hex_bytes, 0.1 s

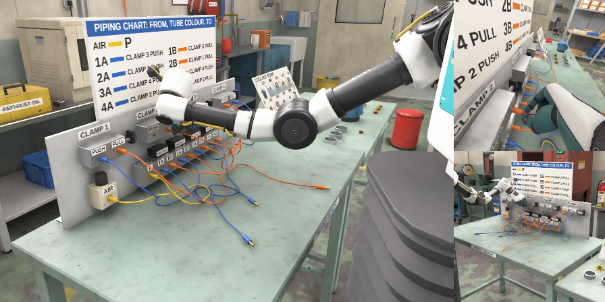R -147 350 1008, -38 89 27, 58 0 81, 0, tips 16 38 124, 17 56 125, 6 43 69, -10 41 61, -21 41 54. Base. Camera 528, 0 38 92, 100 -1 0

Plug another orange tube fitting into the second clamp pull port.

7FC8007F8800800800D3A80080080080180E7F88007F28108008008007F47FC80A800800800
